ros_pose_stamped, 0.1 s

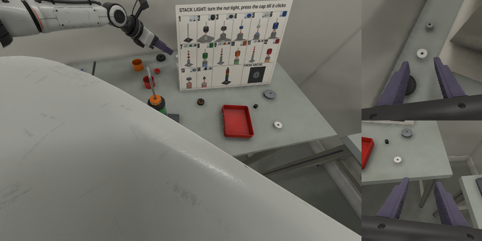R 450 -292 167, 60 38 -70, 53 -85 0, 50. L 595 450 78, 67 -22 -71, -31 -95 0, 48. Base. Head 35 60. Camera 125 38 477, 41 29 -87, 57 -82 0
right_pose: {position: {x: 0.4501, y: -0.2918, z: 0.1669}, orientation: {x: -0.887, y: -0.253, z: -0.371, w: 0.107}}
right_gripper: {position: 0.0504}
left_pose: {position: {x: 0.5953, y: 0.4504, z: 0.0783}, orientation: {x: 0.913, y: -0.143, z: 0.377, w: 0.060}}
left_gripper: {position: 0.0482}
base: {forward: 0.0000, left: 0.0000, turn_left: 0.000}
head: {pan: 0.612, tilt: 1.049}

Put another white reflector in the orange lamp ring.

right_pose: {position: {x: 0.4501, y: -0.2917, z: 0.1667}, orientation: {x: -0.887, y: -0.253, z: -0.371, w: 0.107}}
left_pose: {position: {x: 0.6245, y: 0.4418, z: 0.0620}, orientation: {x: 0.913, y: -0.140, z: 0.378, w: 0.058}}
